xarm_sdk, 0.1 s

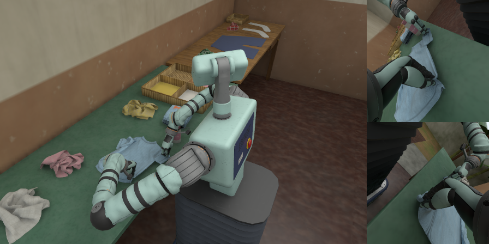R 340 -98 34, 7 0 -100, 5 100 0, 0, tips 13 31 106, 17 44 106, 4 41 106. L 418 108 32, 8 0 -100, -5 100 0, 0, tips 12 -32 105, 18 -42 105, 3 -39 106. Base. Camera -202 767 1016, 37 -71 -60, -88 -47 2
right.set_servo_cartesian([340.2, -98.4, 34.1, -180.0, 4.0, 177.1])
right.set_gripper_position(0)
right.move_thumb(13.4, 31.0, 106.1)
right.move_index(17.4, 43.9, 106.0)
right.move_middle(4.1, 41.5, 106.4)
left.set_servo_cartesian([417.9, 107.8, 32.1, -179.9, 4.4, -176.9])
left.set_gripper_position(0)
left.move_thumb(11.8, -32.1, 105.4)
left.move_index(18.2, -41.6, 105.4)
left.move_middle(2.8, -38.7, 106.0)
base.move(0.0, 0.0, 0.0)

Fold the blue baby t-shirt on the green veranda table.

right.set_servo_cartesian([340.8, -98.9, 34.9, -180.0, 4.0, 177.0])
right.set_gripper_position(1)
right.move_thumb(16.8, 66.6, 88.1)
right.move_index(15.6, 22.6, 95.0)
right.move_middle(4.2, 28.7, 98.7)
left.set_servo_cartesian([411.1, 108.3, 31.8, -179.7, 3.8, -177.3])
left.move_thumb(16.4, -64.2, 88.6)
left.move_index(14.7, -19.7, 93.6)
left.move_middle(4.5, -28.0, 99.5)
base.move(0.1, 0.0, 0.0)
